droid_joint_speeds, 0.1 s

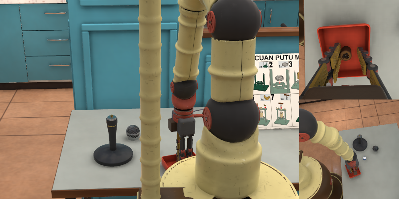R joints -13 6 49 111 -1 14 -92, 398 81 25, 0 0 -100, 96 28 0, 38. Torso joints 247. Camera -925 199 855, 91 -1 -41, -1 -100 0

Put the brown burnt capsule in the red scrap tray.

[0.00, -0.07, -0.05, 0.05, 0.01, 0.08, 0.03, 0.71, 0.000]
